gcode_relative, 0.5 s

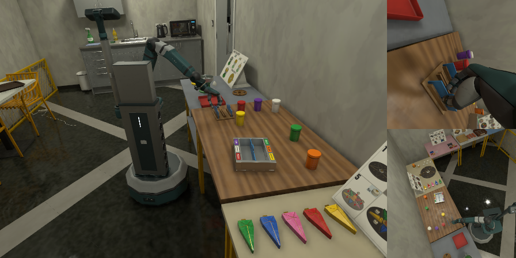R -119 -542 61, -47 -14 -87, 28 -96 0, 16, tips 15 31 124, 21 62 125, 4 63 125. Base. Camera -1507 -624 691, 85 15 -50, 14 -99 -6

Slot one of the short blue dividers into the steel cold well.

G91 G1 X-0.3 Y-0.4 Z-7.3 A0.0 B0.0 C0.0 S10.2
M100 (thumb) 0.1 4.4 -0.1
M100 (index) 0.0 -6.2 -0.1
M100 (middle) 0.0 -5.0 0.5
